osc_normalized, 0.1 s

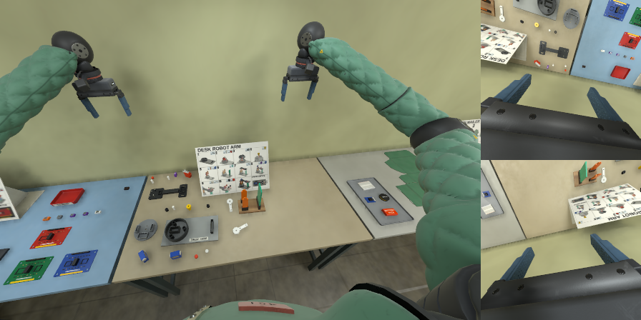R 811 -360 550, 0 0 -100, 0 100 0, 110. L 796 394 540, 0 1 -100, 0 100 1, 110. Base. Camera 153 -22 842, 71 -10 -69, -14 -99 0

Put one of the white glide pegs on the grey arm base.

[-0.004, 0.016, 0.007, 0.000, 0.000, 0.000, -1.00, -0.004, 0.016, -0.003, 0.000, 0.000, 0.000, -1.00, 0.000, 0.000, 0.000]
